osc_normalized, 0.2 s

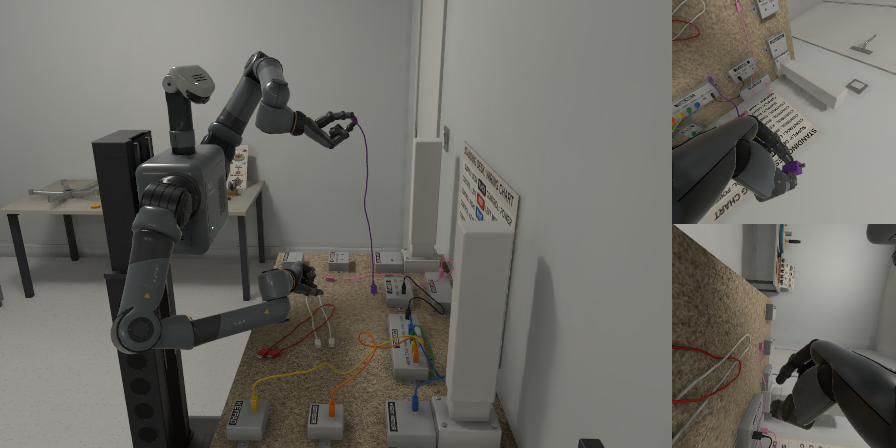R 399 -18 122, 74 42 -53, -36 91 20, 11, tips 17 27 123, 25 66 125, 6 44 75, -13 40 66. L 495 63 583, 91 18 37, -33 -23 92, 4, tips 17 -31 124, 24 -58 125, 6 -45 64, -14 -43 56. Base. Camera 497 -1399 808, -3 94 -34, 100 3 0

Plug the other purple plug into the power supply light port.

[0.000, 0.000, 0.000, 0.000, 0.000, 0.000, 0.77, 0.000, 0.000, 0.000, 0.000, 0.000, 0.000, 0.000, 0.000, 0.000, 0.000, 0.000, 0.000, 0.000, 0.000, 0.000, 0.000, 0.000, 0.000, 1.00, 0.000, 0.000, 0.000, 0.000, 0.000, 0.000, 0.000, 0.000, 0.000, 0.000, 0.000, 0.000, 0.000, 0.000, 0.000]
